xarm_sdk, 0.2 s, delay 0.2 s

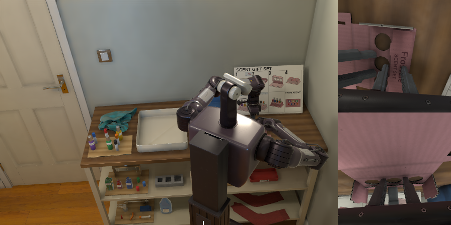R 537 78 18, 56 41 -72, -59 81 0, 31. L 584 104 20, -19 -14 -97, 79 56 -23, 24. Base. Camera -944 -507 1440, 60 50 -63, 58 -81 -9
right.set_servo_cartesian([537.1, 77.9, 18.1, -179.9, 43.8, -143.9])
right.set_gripper_position(241)
left.set_servo_cartesian([583.7, 103.5, 19.9, -166.6, 0.3, 125.4])
left.set_gripper_position(185)
base.move(0.0, 0.0, 0.0)

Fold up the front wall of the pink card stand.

right.set_servo_cartesian([540.0, 77.4, 7.7, -179.7, 43.0, -143.9])
left.set_servo_cartesian([589.2, 106.3, 32.0, -168.9, 0.1, 125.4])
left.set_gripper_position(231)
base.move(0.0, 0.1, 0.0)
